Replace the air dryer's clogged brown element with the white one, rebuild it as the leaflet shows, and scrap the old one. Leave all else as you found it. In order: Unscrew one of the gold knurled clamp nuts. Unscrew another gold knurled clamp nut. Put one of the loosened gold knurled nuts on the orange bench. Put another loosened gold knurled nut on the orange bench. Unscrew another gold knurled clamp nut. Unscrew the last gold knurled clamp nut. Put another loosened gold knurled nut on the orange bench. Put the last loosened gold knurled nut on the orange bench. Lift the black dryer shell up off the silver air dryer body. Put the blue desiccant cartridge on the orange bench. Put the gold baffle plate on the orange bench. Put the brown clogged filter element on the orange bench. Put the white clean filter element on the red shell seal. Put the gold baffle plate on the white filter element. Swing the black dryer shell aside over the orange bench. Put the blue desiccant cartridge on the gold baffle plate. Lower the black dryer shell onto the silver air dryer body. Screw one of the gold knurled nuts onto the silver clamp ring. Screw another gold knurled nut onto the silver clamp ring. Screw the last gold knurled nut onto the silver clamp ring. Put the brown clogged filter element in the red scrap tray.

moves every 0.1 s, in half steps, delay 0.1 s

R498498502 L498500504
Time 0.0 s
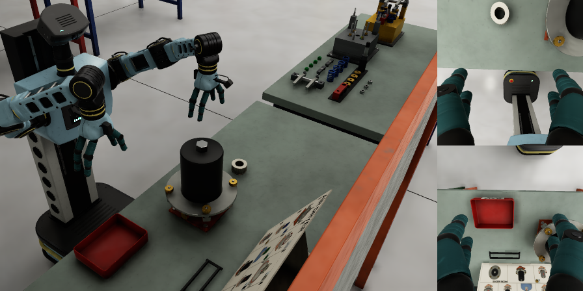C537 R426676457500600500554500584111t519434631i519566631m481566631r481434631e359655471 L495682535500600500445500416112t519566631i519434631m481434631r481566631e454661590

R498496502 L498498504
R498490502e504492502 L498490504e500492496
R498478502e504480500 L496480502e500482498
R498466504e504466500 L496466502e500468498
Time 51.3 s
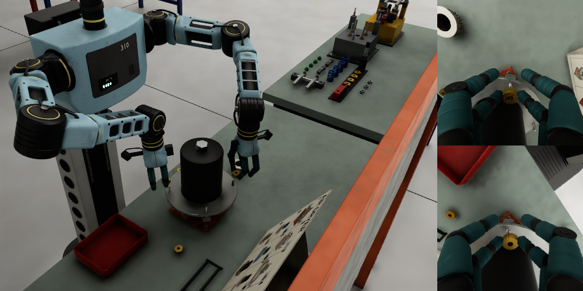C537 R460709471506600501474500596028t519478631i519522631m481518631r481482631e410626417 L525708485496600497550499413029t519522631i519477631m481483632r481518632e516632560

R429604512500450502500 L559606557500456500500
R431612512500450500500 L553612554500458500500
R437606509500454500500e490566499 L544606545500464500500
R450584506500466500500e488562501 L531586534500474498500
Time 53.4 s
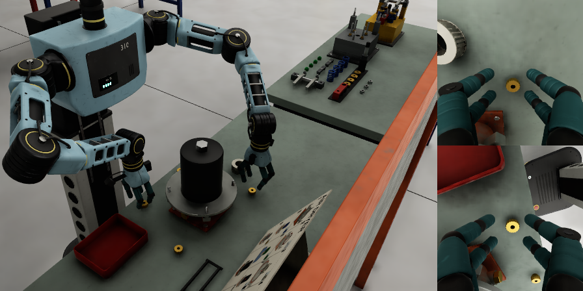C537 R445727473504600503441500580039t519472631i519528631m481528631r481472631e404640414 L536729499498600495583499444044t519530631i519470631m481470632r481531632e517641567

R556366503498542502500 L473424538502452500500
R560366503500544502500 L473428538502452500500
R563364505500546502500 L473432538504450502500
R563362507500548502500e532434517 L473432538504452502500
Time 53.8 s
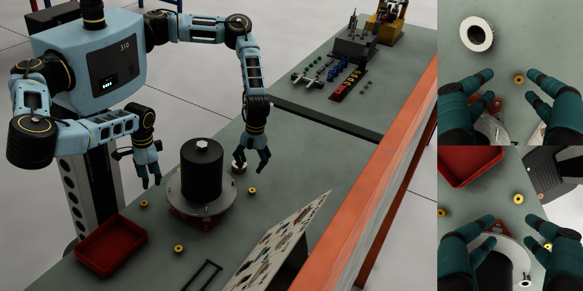C537 R454706474504600501460501592040t519472631i519528631m481528631r481472631e406631415 L533717505500600496594499466044t519530631i519470631m481469631r481531631e519633576

R561358509500548502500 L475432538504452502500
R563360511500550502500 L475434538502452502500
R567364510500554502500 L475434540502450502500
R579382509500560502500 L473432538502450502500
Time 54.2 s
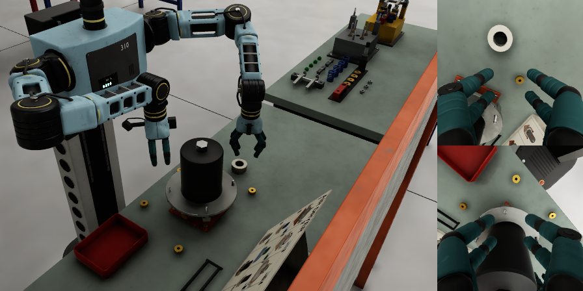C537 R464684474503600500485501599040t519472631i519528631m481528631r481472631e411621418 L529706511500600497600499492044t519530631i519470631m481469631r481531631e518627584

R591404508500568502500 L473430538504452502500
R599432508500572502500 L473430536504452502500
R599456508502574502500 L475430536504452502500
R597484506502572502500 L475430534502452502500
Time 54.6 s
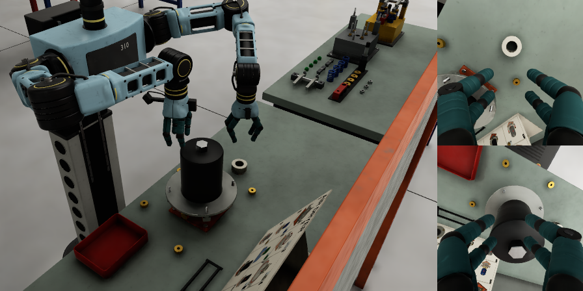C537 R478670476501600499521501598040t519472631i519528631m481528631r481472631e419614424 L525695517501600498598500519044t519530631i519470631m481469631r481531631e517623591

R589508505502568500500 L475430534502452502500
R564530503500550500500 L475436532502456502500
R538544501500532498500 L478446528504462502500
R516548499 L484462519504474502500
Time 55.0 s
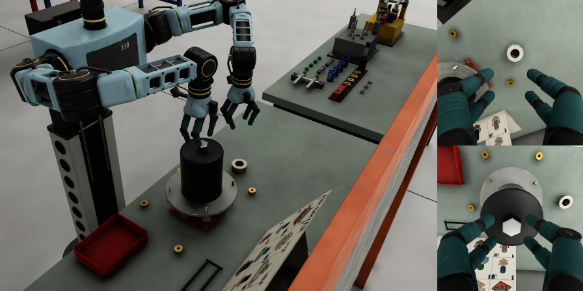C537 R492671476499600500552501585040t519472631i519528631m481528631r481472631e429613431 L522685522501600499591500543044t519530631i519470631m481469631r481531631e514620598

R504544500
R498530498
L496496500500498500500
hold
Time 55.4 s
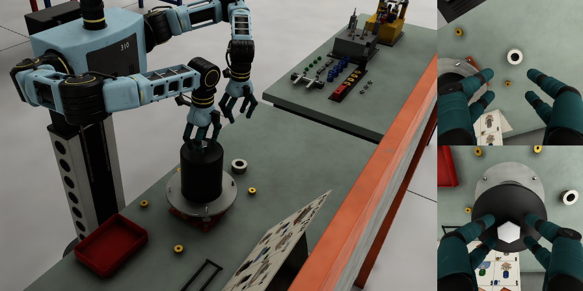C537 R493677476500600500556500583040t519472631i519528631m481528631r481472631e431616432 L520682524500600500586500550044t519530631i519470631m481469631r481531631e513618600

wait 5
R498500498 L498498498
hold
hold
R496498498
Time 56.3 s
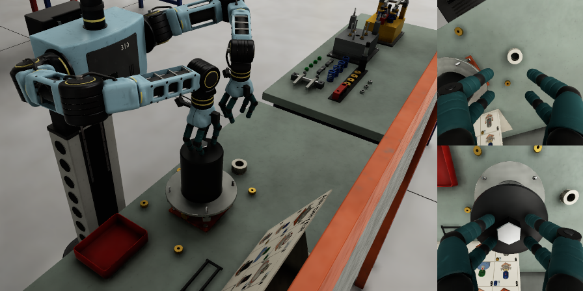C537 R493678476500600500556500583040t519472631i519528631m481528631r481472631e431616432 L521681524500600500586500550044t519530631i519470631m481469631r481531631e513618600

R496498498
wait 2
Rt500517500i500485500m500485500r500516500
Rt500523499i500475492m500475492r500525492
Ri500475492m500475492r500525492
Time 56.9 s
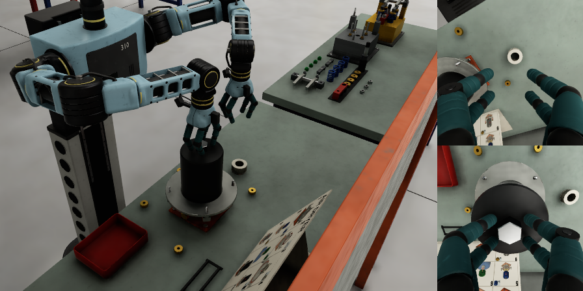C537 R493678476500600500556500583027t519479631i519523631m481523631r481478631e430616432 L521681524500600500586500550044t519530631i519470631m481469631r481531631e513618600

Rt500511498i500476489m500476489r500524489
Rt500513496i500478487m500478487r500522487 L496500500
Rt499518494i500478487m500478487r500522487
Rt498522491m500478486
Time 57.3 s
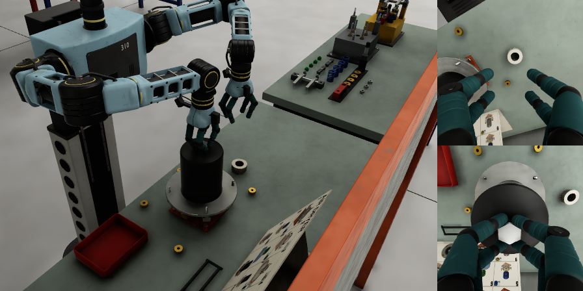C537 R493678476500600500556500583003t520490632i519510627m481509627r481490628e430616432 L521682524500600500586500550044t519530631i519470631m481469631r481531631e513618600

Rt497524489r500522487
Rt496525486
Rt495525483
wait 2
Rt499501498
Rt498502497
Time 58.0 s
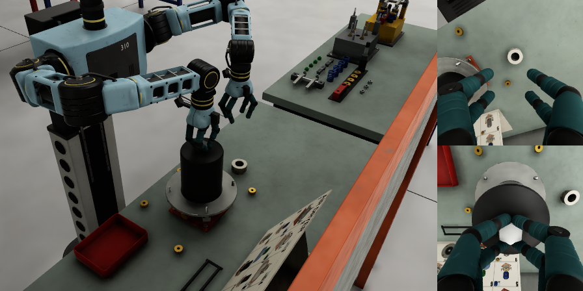C537 R493678476500600500556500583000t519494631i519510627m481510627r481491627e430616432 L520682524500600500586500550044t519530631i519470631m481469631r481531631e513618600

Rt498504496 Lt500506500i500494500m500495500r500505500
R496494498t497508494m500479487 Lt500518500i500482500m500483500r500517500
R494490499t496513494i500482489m500480488r500523486 Lt500529500i500471500m500472500r500529500
R494482497t495517493 Lt500528500i500469499m500469499r500531499
